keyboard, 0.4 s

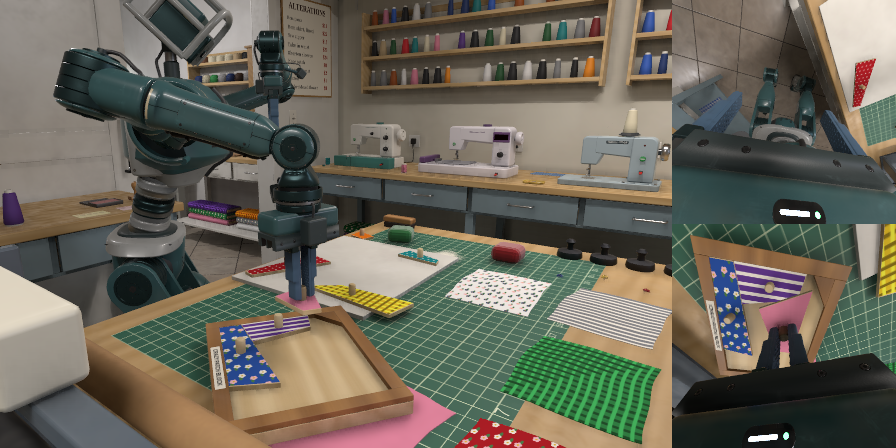R -52 256 645, 1 100 -1, 77 -1 64, 13. L -175 30 1327, 0 100 0, 19 0 -98, 110. Base. Camera 1201, 0 24 97, 100 1 0

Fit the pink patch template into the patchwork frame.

R> a28 f30 s36 e13 x13
